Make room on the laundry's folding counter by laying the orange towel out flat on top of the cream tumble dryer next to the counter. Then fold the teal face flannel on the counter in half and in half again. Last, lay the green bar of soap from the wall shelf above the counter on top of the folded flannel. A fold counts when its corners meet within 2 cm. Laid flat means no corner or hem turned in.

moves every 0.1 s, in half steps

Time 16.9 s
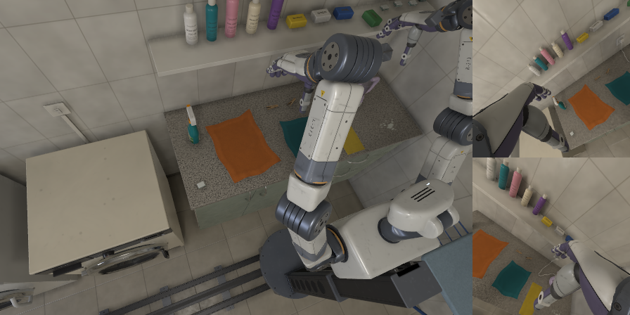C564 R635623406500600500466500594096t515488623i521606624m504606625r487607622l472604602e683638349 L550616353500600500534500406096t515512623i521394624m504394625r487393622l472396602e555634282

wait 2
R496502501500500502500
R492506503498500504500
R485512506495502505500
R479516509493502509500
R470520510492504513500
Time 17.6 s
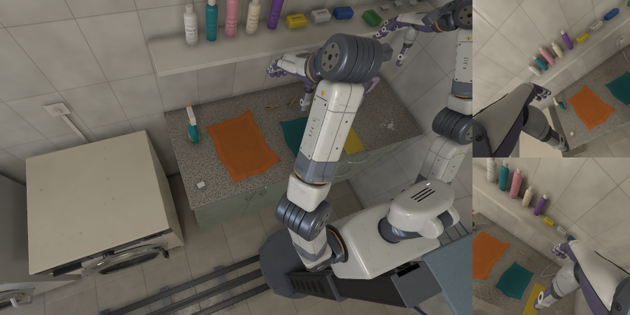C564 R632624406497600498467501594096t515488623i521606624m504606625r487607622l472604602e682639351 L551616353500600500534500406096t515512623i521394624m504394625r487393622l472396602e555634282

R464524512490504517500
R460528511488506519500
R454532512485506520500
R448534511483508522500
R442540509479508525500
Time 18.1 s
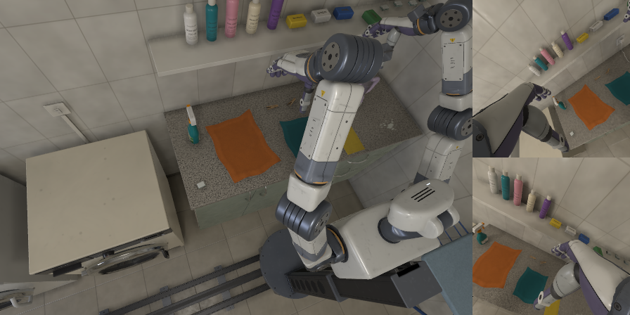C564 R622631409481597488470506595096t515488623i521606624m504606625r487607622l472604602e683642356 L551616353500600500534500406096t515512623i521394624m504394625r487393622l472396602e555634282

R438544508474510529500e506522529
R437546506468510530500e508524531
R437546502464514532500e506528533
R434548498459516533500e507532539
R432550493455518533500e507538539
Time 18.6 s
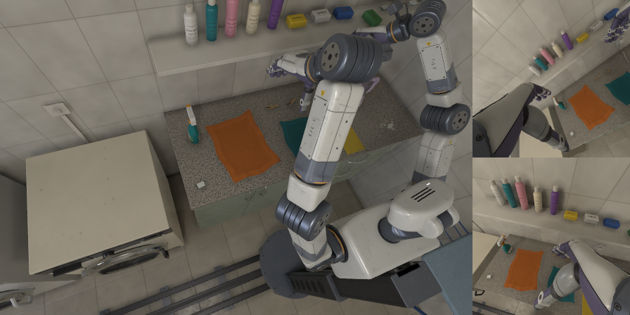C564 R606641409456584467476525594096t515488623i521606624m504606625r487607622l472604602e684649364 L551616353500600500534500406096t515512623i521394624m504394625r487393622l472396602e555634282

R431548489447518534500e507540539
R433548485441520533500e509542541
R436546484436522530500
R440546480430524527500
R445544477424526525500
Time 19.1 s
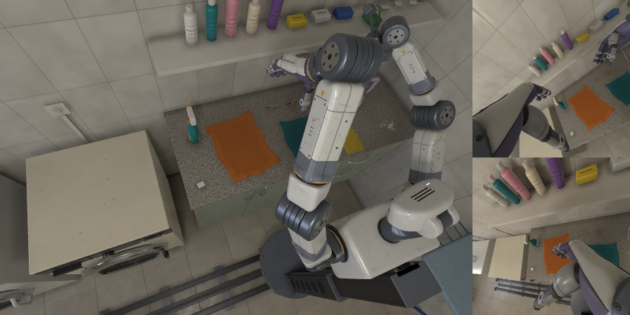C564 R589651404431547444480562576096t515488623i521606624m504606625r487607622l472604602e686659373 L550616354500600500534500406096t515512623i521394624m504394625r487393622l472396602e555634282

R451542474417526522500
R455540474409528519500
R461536475405526514500
R469536476400526509500
R475534475395524503500
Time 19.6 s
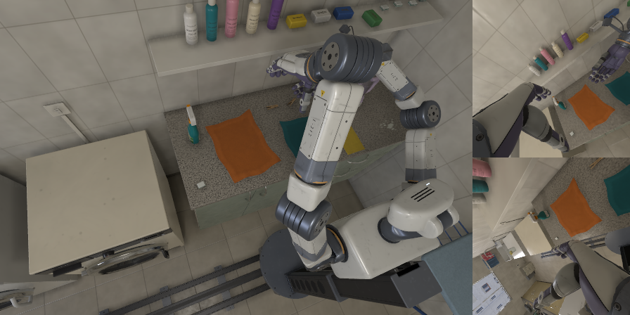C564 R578658398415493447480596520096t515488623i521606624m504606625r487607622l472604602e690673382 L550616354500600500534500406096t515512623i521394624m504394625r487393622l472396602e555634282

R481536475387522498500
R487536476384518493500
R493538477383514487500e521576525
R499538478379510482500e519576523
R503538478378506478500e520576519
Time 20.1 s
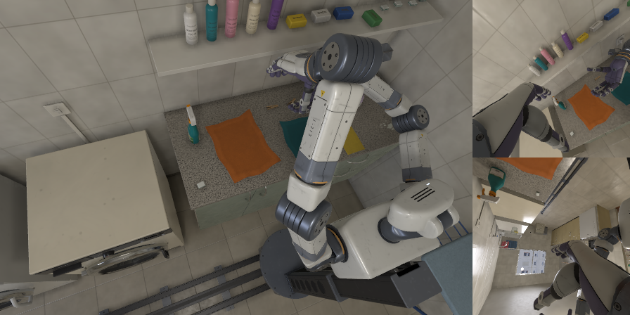C564 R574665394408466480483580443096t515488623i521606624m504606625r487607622l472604602e695689389 L550616353500600500534500406096t515512623i521394624m504394625r487393622l472396602e555634282

R509540479374502474500e527576513
R513540475373496472500e529578510
R517540474373492470500e525574507
R520540472373488468500e528574504
R517542474371486465500e528570500
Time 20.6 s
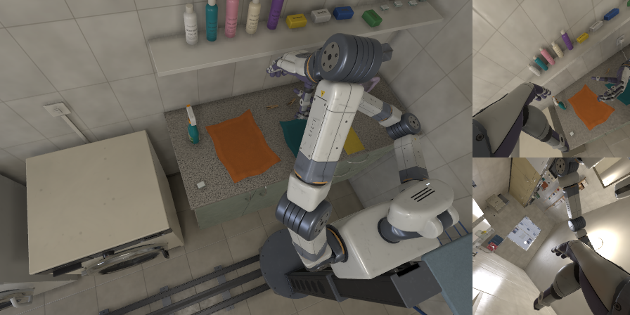C564 R577676389401487509493483402096t515488623i521606624m504606625r487607622l472604602e701707391 L550616353500600500534500406096t515512623i521394624m504394625r487393622l472396602e555634283

R509544479368486463500e523570497
R489556491370494461500e513564496
R465572506386508463500
R445586519410522462500
R436598526434532463500
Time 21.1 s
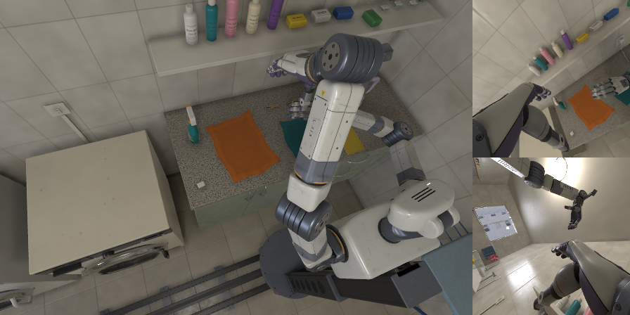C564 R573692388403525504476412458096t515488623i521606624m504606625r487607622l472604602e703720390 L551616353500600500534500406096t515512623i521394624m504394625r487393622l472396602e554634282

R440602527448536463500
R451610522456536462500
R463610519461536461500
R474614515463536461500e476510499
R485614508465536461500e476510499
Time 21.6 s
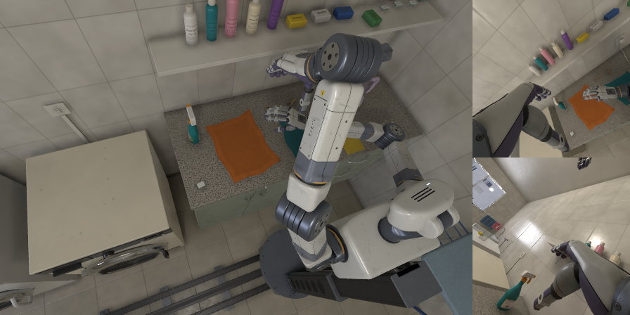C564 R563716393417554514446416500096t515488623i521606624m504606625r487607622l472604602e697724390 L550616353500600500534500406096t515512623i521394624m504394625r487393622l472396602e554634282

R493614505469536462500e476510499
R504610502470534464500e476508499
R514602502472534466500e480510497
R524596503472534466500e484508498
R530588500474534468500e486514496
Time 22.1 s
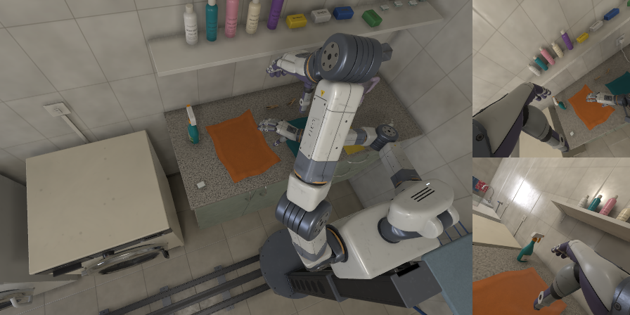C564 R565745394444581516429443541096t515488623i521606624m504606625r487607622l472604602e692727389 L550616354500600500534500406096t515512623i521394624m504394625r487393622l472396602e555634282

R536582501474534470500e486514496
R540574501475534475500e492512497
R542566501477534477500e494510497
R544558500481532477500e494508497
R543552497482530480500e494508497
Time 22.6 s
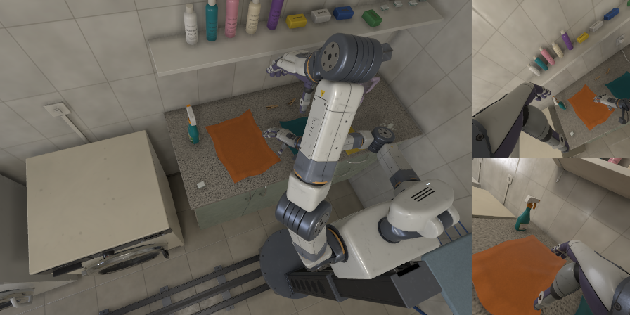C564 R574762394464593512434466567096t515488623i521606624m504606625r487607622l472604602e690730388 L550616354500600500534500406096t515512623i521394624m504394625r487393622l472396602e554634282

R541546495484526482500
R537540495486524482500
R535534496488522484500
R531528496492518487500
R527524495493516489500
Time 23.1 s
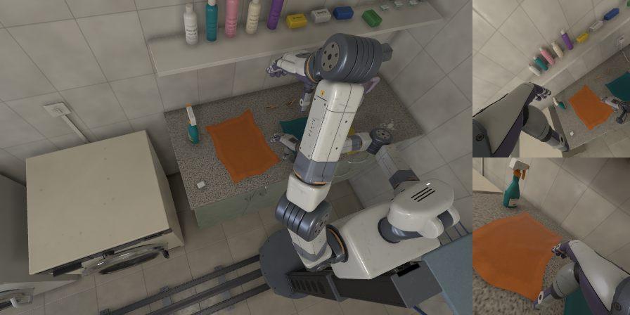C564 R584772393479598506446484583096t515488623i521606624m504606625r487607622l472604602e690733388 L550616353500600500534500406096t515512623i521394624m504394625r487393622l472396602e554634282

R523518497495512491500
R517514496495510493500
R510508497497506496500
R506504499
hold
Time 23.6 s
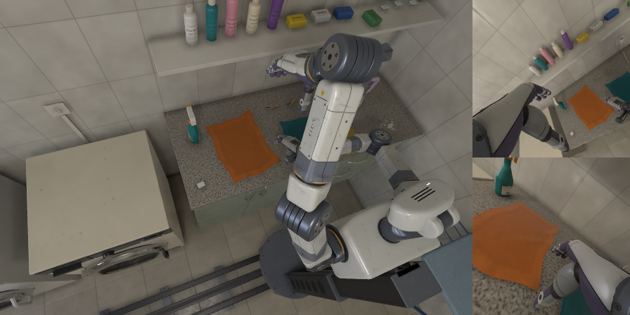C564 R589776392486599504453490588096t515488623i521606624m504606625r487607622l472604602e689734388 L550616353500600500534500406096t515512623i521394624m504394625r487393622l472396602e554634282

hold
hold
Rt500509501i500491501m500491500r500491500l500493504 L496528501t500491501i500509501m500509500r500510500l500507504
Rt500512501i500488501m500488500r500488500l500491505 L494558503502498500500t500489501i500512501m500512500r500512500l500509505
Rt500512501i500486501m500488500r500488500l500491504 L488592502502498498500t500488501i500514501m500512500r500512500l500509504
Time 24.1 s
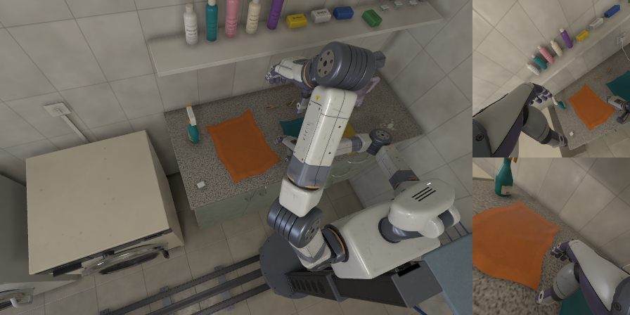C564 R589776392486599504453490588084t515497624i521595625m504597625r488597622l472597606e690734388 L550623354500600500535501406084t515503624i521405626m504403625r488403622l472403606e550635279

Rt500512500i500489500m500488500r500488500l501490504 L484606502t500488500i500511500m500512500r500512500l501510504e409554456
Rt500511500i500490500m500488500r500488500l501492503 L485616504502498498500t500488500i500510500m500512500r500512500l501508503e405568472
Ri500497500m500498500r500494500l500495502 L487620508502496498500i500503500m500502500r500506500e407576484
Rt500504500i500497500m500497500r500497500l500495501 L489620509504496499500t500496500i500503500m500503500r500503500l500505501e417576485
Rt500508500i500496500m500498500r500498500l500497500 L489618507t500491500i500505500m500503500r500502500l500503500e430572483
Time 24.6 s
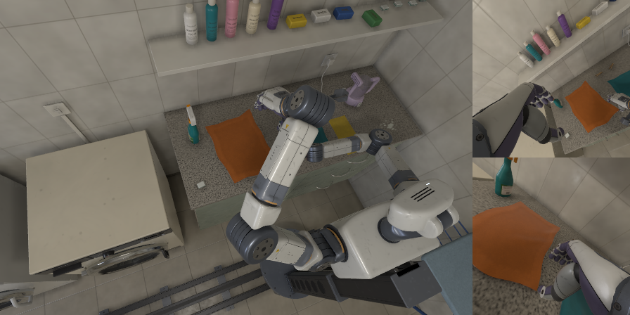C564 R589776392486599504453490588062t515509624i521585626m504587625r488586622l473587610e690734388 L547650356501600503537502407061t515490624i521415626m504413625r488414622l473414610e528651271

Rt501519498i500489499m500493499 L487618504502498498500t501480498i500511499m500508499r500502500e435576488
Rt500504500i500498500m500499500 L487618504502498498500t500497500i500501500m500501500
Rt500494500i500502500m500499500 L485620506502496498500t500506500m499500500
L487618506m500498500
L487620506502498498500
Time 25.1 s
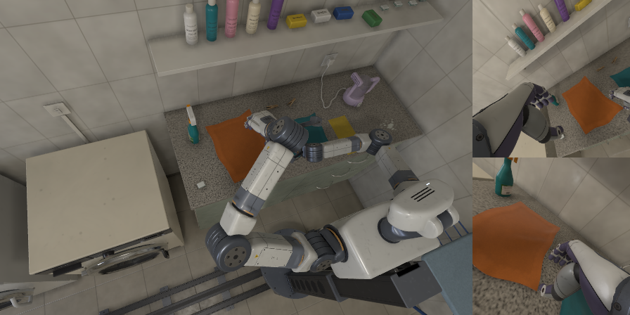C564 R589776392486599504453490588057t515511624i521583625m504584625r488584622l473586609e690734388 L543679357502600505539504408056t515488624i521417626m504416625r488416622l473414609e515668268

R500500500 L487618504502498498500t500503500e471560476
L487618504504496499500e475556477
L487618504e478554479
L487618506502498498500e480554481
L487620506502498498500
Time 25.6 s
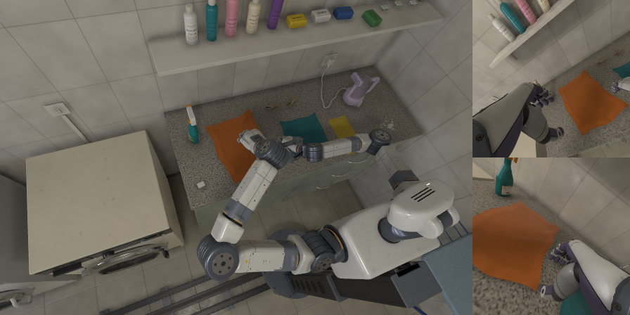C564 R589776392486599504453490588058t515510624i521583625m504583625r488584622l473586609e690734388 L541707358503600507541505409058t515490624i521417626m504416625r488416622l473414609e509681263

L487618506504496499500
L487618506
L485618506
L485618506502498500500
L487620504504496499500e494534487
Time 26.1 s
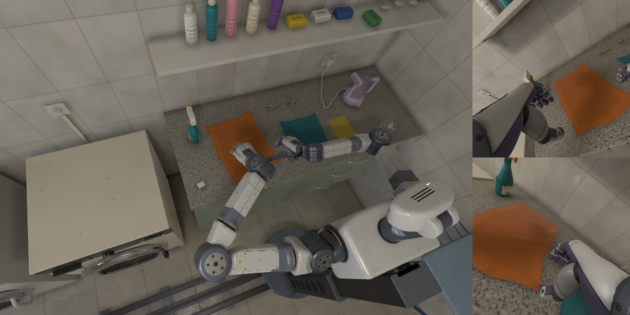C564 R589776392486599504453490588058t515510624i521583625m504583625r488584622l473586609e690734388 L537735360503599510543507410058t515490624i521417626m504416625r488416622l473414609e506694260

L487618504504496499500e495532493
L487618504504496499500e494540499
L487618506e495538509
L487614506502498498500e495536509
L487608506502498498500e496532514
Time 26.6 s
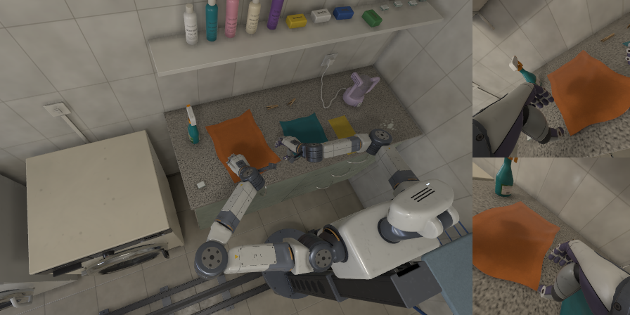C564 R589776392486599504453490588058t515510624i521583625m504583625r488584622l473586609e690734388 L534763361505599512545509411058t515490624i521417626m504416625r488416622l473414609e505702260

L490592503504496499500
L492576503
L496544501
hold
hold
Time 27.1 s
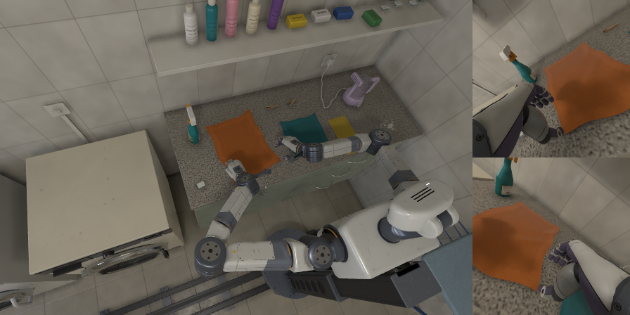C564 R589776392486599504453490588058t515510624i521583625m504583625r488584622l473586609e689734388 L533776362505599514547510412058t515490624i521417626m504416625r488416622l473414609e504706263

hold
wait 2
R490528497 L500528502
R483556494500500498500e483522492 L502556502500498500500
R481580492e479532487 L502580502e498526530
R484580496e486534486 L502580502
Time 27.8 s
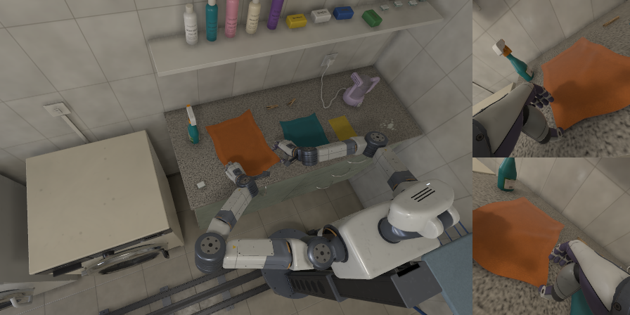C564 R586786391487599504453490588058t515510624i521583625m504583625r488584622l473586609e687737386 L533786362505599514548510413058t515490624i521417626m504416625r488416622l473414609e504708266

R492574497e494534487 L500572502
R496556498 L502556500
R500534498 L502534500
hold
R500512500
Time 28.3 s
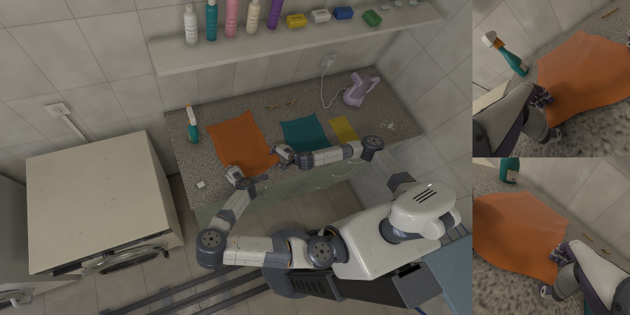C564 R586794391486599504453490588057t515511624i521583625m504583625r488584622l473586609e686742384 L534794362505599514547510412057t514489624i521417626m504416625r488416622l473414609e504712271

hold
hold
R499508504502500500500t501505500i500495500m500495500r500495500l500495500 L496508501t501495501i500505500m500505501r500505500l500505500
R497506506 L496506503502498502500
R497506508504500502500i500495500m500495500r500495500 L493506505504498502500t501495500m500505500r500505500
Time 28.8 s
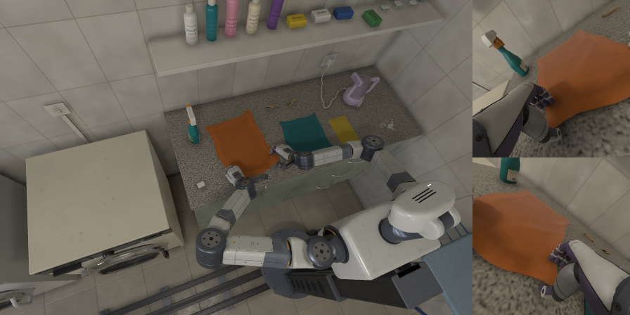C564 R585794391487599504452490587053t515512624i521579625m504579625r488580622l473581609e686742384 L534794363504599514548510413053t514489625i521421626m504420626r488420622l473419609e504712271

R495506511i500495500m500495500r500495500l500496500 L493506507t501496500i500505500m500506500r500505500l500504500
R495506511504500502500t500505500i500495500m500495500r500495500l500496500 L493506509504500502500i500506500m500506500r500505500l500504500
Ri500495500m500495500r500495500l500496500 L493506509504500502500t500495500m500505500r500505500l500504500
R497506510504500502500t500505500i500495500m500495500r500495500l500496500 L493506509504500502500i500506500m500506500r500505500l500504500
R497506510504500502500t500505500i500495500m500495500r500495500l500496500 L493508509506500503500i500506500m500506500r500505500l500504500
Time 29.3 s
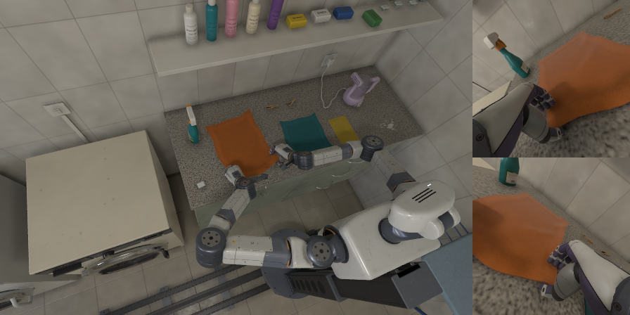C564 R585794392485599506452488587043t515514624i521572625m504572625r488572622l473576609e686743384 L533794364503599516548512413045t515488625i521429626m504428626r488427622l473424609e504713271

R496506512t500505500i500495500m500495500r500495500l500496500 L493508509t500494500i500506500m500506500r500505500l500504500
R495506509504500501500t500505500i500495500m500495500r500495500l500496500 L493508509i500506500m500506500r500505500l500504500
R495506511t500501500i500495500m500495500r500495500l500495500 L493508509t501493500i500506500m500506500r500505500l500505500
R495506509i500495500m500495500r500495500l500495500 L493508509i500506500m500506500r500505500l500505500
R496506512i500494500m500495500r500495500l500495500 L491506509t501493500i500506500m500506500r500505500l500505500
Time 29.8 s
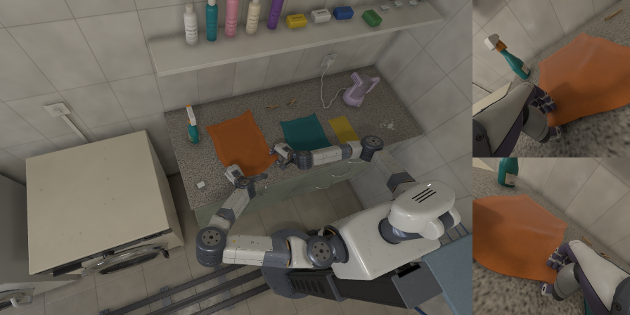C564 R584794394484598508452486587035t514515624i521564626m504564625r488565622l473569609e685743384 L532794365503599517548514413033t514486625i521438626m504438626r488435622l472431609e504713272

R496504512i500494500m500495500r500495500l500495500 L491504509t501492500i500506500m500506500r500505500l500505500
R495504511i500494500m500495500r500495500l500495500 L493504511t500492500i500506500m500506500r500505500l500505500
R495502509i500494500m500495500r500495500l500495500 L495502509t500492500i500507500m500506500r500505500l500505500
R497502510i500494500m500495500r500495500l500495500 L495500507t500492500i500507500m500506500r500505500l500506500
R497500510i500494500m500495500r500495500l500495500 L493500507t500492500i500507499m500506500r500505500l500506500
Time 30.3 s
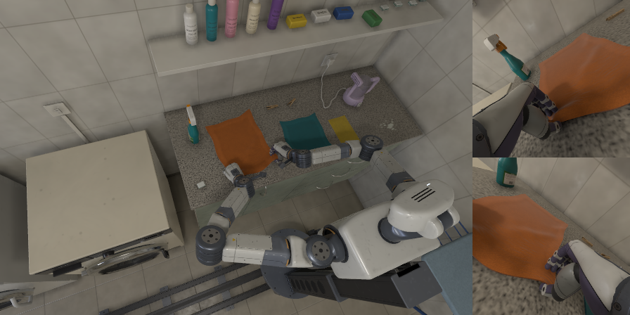C564 R583794395484598507452486587028t515514624i521555626m504558626r488557622l472561609e685742384 L531794367502598517548514413014t515476625i521447626m504447626r488443622l472439609e504713273

R497500510i500494499m500494499r500494500l500495500 L493500507t500492499i500507498m500506499r500505500l500506500
R497500508i500494499m500494499r500494500l500495500 L495500505t500491499i500506498m500506499r500505500l500506500
Ri500494499m500494500r500494500l500494500 L496500503t500491500r500506500l500506500
Rr500494500l500494500 Lt500492500r500506500l500506500
Rm500495500l500494500 Lt500491499r500505500l501505500
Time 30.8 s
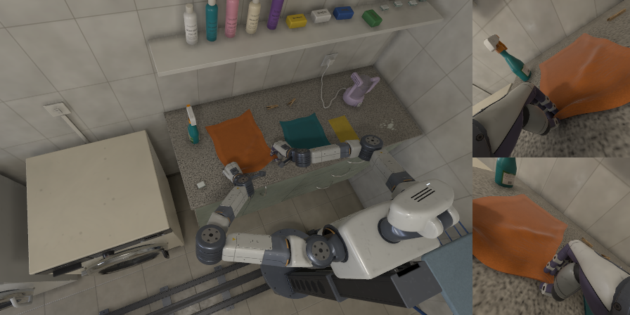C564 R582794396484598508452486587019t515515624i521547625m504551626r488549622l472554610e684742384 L530794368502598517548514413003t515470625i522451625m504452626r488450622l472448610e504713273

Rt500513499i500497499m500498498l500495500 Lt501484495i499507497m500504498
Rt501526496i499492497m500494497 Lt502473490i498514494m501508496
Rt503537490i498487493m501491495 Lt504464483i497519491m501510494
Rt503532489i498487493m501491496
Rt503525490m501492497
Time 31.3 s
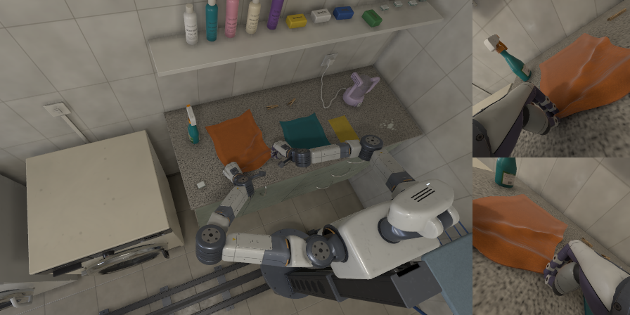C564 R582794396484598508452486587000t515535622i521542623m505546624r488547622l472549610e684742384 L530794368502598518548514413001t516468625i522451625m506453625r488453622l473451610e504713273

Lt504464484
Rt504524490 Li497519491
hold
hold
L500502500t504464484
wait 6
R498476504 L498476504
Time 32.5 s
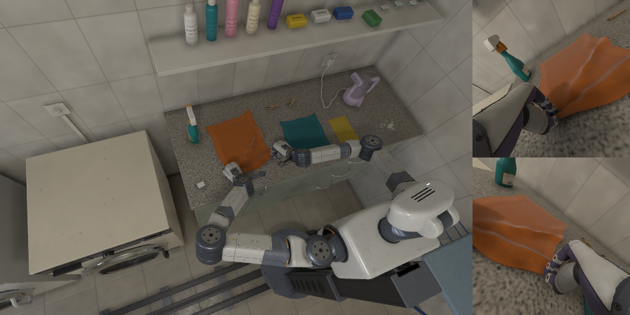C564 R582794396484598508453486587000t514537622i521544623m507543624r488547622l472549610e685742384 L530794368502598518548514413001t515467625i521451625m506452625r488453622l473451610e504713273

R497448508 L497450508
R497420510502502500500e496456516 L496422514502502500500
R499410504502506500500e494452515 L496408514504506502500
R501392496506510503500e488448515 L496392516506510503500
R502382488508512503500i498487493m498497497r500502500l500501500e484448512 L494382513508514503500
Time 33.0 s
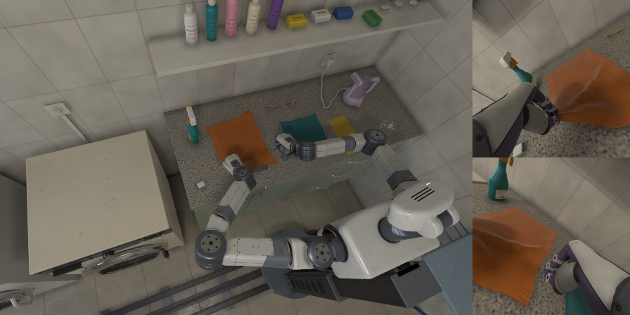C564 R582774397484598511456483588000t515537622i521544623m506543624r488547622l472549610e683733387 L529774371502598520544517412001t515467625i521451625m506452625r488453622l473451610e504708268

R502376486509514505500i498489494m498499497r500504500l500504500e479446509 L496378516508514503500
R502376488510514503500e479438509 L494374515509514505500
R499376494508512503500t503518492i498490494m500499498 L494374517509512505500
R498376502508510503500t502509497i498495497m500501500 L493376519510510503500e504472488
R495376509508506503500t501500500i499499499m500502501 L493376523508506503500
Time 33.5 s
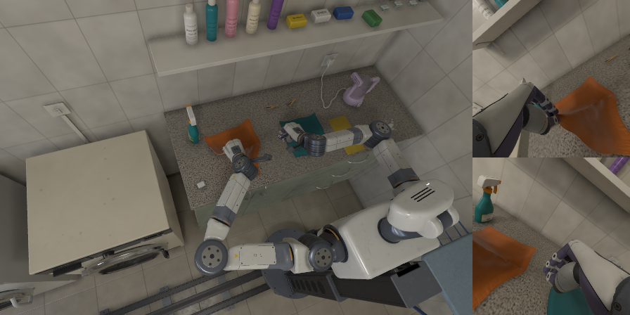C564 R582744396482596519466475591000t514540621i522547624m504546623r488551622l472553610e679719389 L528744375501596527534525409001t515467625i521451625m506452625r488453622l473451610e504702262

R494380515508504503500t500491502i499503501m500504502 L493378525508504503500
R491380521508502503500i500502501e486432498 L492378527508502503500e499482508
R491378525508502503500e488428496 L490378527508502503500e505464521
R489378527508500503500t501509497i499495498m500498499e489430495 L490380527508500503500e507456523
R491382525508500503500t500502502i500502501m500501501e487436492 L489382525508500503500e509452523
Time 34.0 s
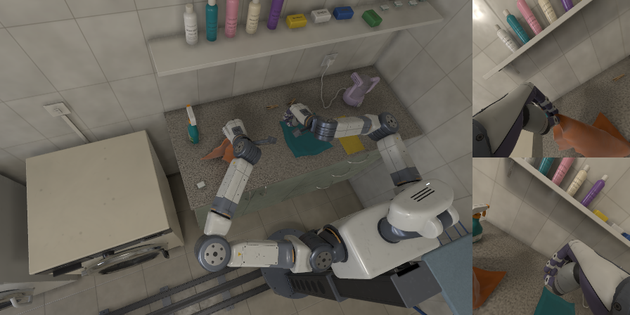C564 R580715402480595525468469590000t515536622i521547624m504548624r488551622l472553610e675704389 L526715382499594533532531411001t515467625i521451625m506452625r488453622l473451610e505694266

R493400521508500503500t500501502e489446491 L491400521506500503500
R494426515t500499502i500503501 L494424517504500501500
R495458509t501505501m500501500 L497458510
R497482506 L497482506502500500500
R500498502502500500500t500506500
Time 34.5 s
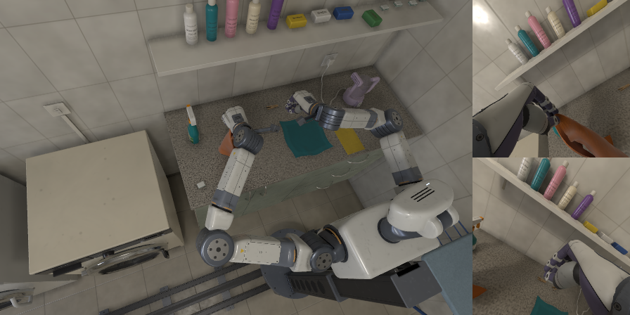C564 R579702405479594528468466589000t515539625i521551626m504550625r488551622l472553610e673695387 L524702385499594535532534411001t515467625i521451625m506452625r488453622l473451610e507688270

Rt501506498i499497499m500499499
Rt502517493i499490496m500496498
Rt504528487i498484493m501493496
Rt502518492i499489495m501496498
Rt501507497i498494497m500499499
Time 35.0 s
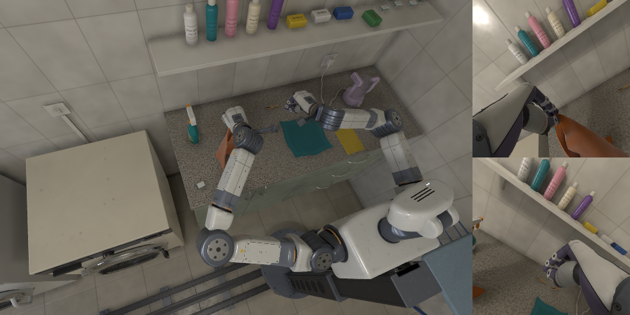C564 R579702405479593529468466588000t515546622i524550625m505549625r488551622l472553610e673695387 L524702385498594535532534411001t515467625i521451625m506452625r488453622l473451610e507688270

Rt500497500i497500499m499500500
Ri499498499
Ri500498500
hold
hold
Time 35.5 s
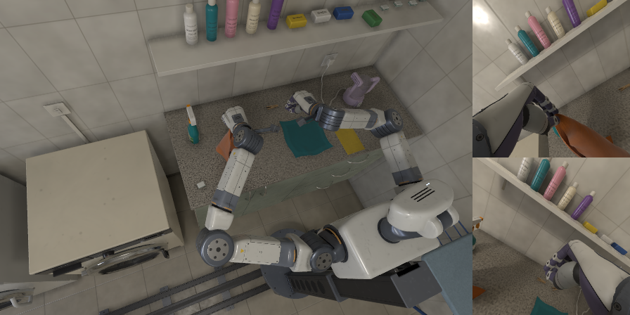C564 R579702405479593529468466588000t514542623i522551626m504549624r488551622l472553610e673695387 L524702385498594535532534411001t515467625i521451625m506452625r488453622l473451610e507688270

Ri499498499
Rm501500500
hold
hold
hold
